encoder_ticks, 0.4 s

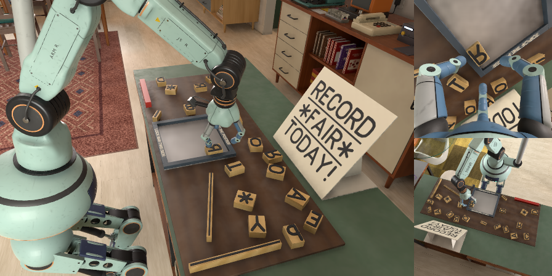R joints 20 18 102 23 56 -61, 440 -92 886, 3 27 -96, 89 43 15, 70, tips 0 -43 146, 37 22 146, -37 21 147. Torso joints 165. Base. Camera 192 -799 1435, 23 77 -60, 96 -28 0
2274,2247,3214,2310,2680,1358,70,0,-43,146,37,22,146,-37,21,147,165,0,0,2048

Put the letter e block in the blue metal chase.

2339,2308,3091,2244,2652,1407,72,0,-44,146,38,22,146,-39,22,147,165,0,0,2048
